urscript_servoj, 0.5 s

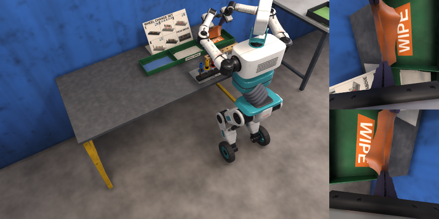R joints 104 21 -97 63 -97 71 -47, 702 -144 950, 49 2 -87, 87 2 49, 2. L joints 102 5 -93 53 -102 76 141, 696 44 953, 49 1 -87, -87 -2 -49, 3. Torso joints 261. Base. Camera -1051 1111 2264, 62 -22 -76, -42 -90 -8
servoj([1.8066, 0.3631, -1.6992, 1.0981, -1.6922, 1.2430, -0.8255]) # right
rq_move(250) # right
servoj([1.7749, 0.0935, -1.6304, 0.9266, -1.7755, 1.3244, 2.4630]) # left
rq_move(250) # left
set_torso([0.261])
set_base([0.000, 0.000, 0.0000])

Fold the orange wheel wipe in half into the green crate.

servoj([1.8014, 0.3575, -1.7016, 1.0878, -1.7011, 1.2303, -0.8258]) # right
rq_move(255) # right
servoj([1.7712, 0.0888, -1.6359, 0.9201, -1.7874, 1.3127, 2.4651]) # left
rq_move(255) # left
set_base([0.000, 0.000, -0.0005])
